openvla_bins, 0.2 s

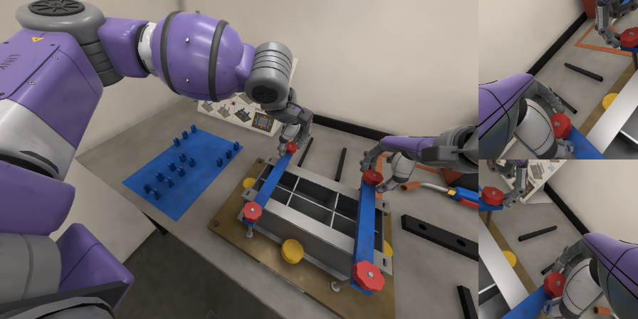R 304 40 365, 1 71 70, 10 -70 71, 41, tips 15 19 124, 24 75 125, 6 75 126, -10 40 65. L 135 -32 436, -2 70 71, -79 43 -44, 42, tips 16 -18 124, 24 -75 125, 6 -75 125, -10 -40 66. Base. Camera 431, 0 -70 -71

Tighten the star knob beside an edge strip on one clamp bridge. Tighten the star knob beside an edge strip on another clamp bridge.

129 128 128 128 88 88 109 128 128 128 128 128 128 128 128 128 128 128 128 128 128 128 128 89 89 111 128 128 128 128 128 128 128 128 128 128 128 128 128 128 128
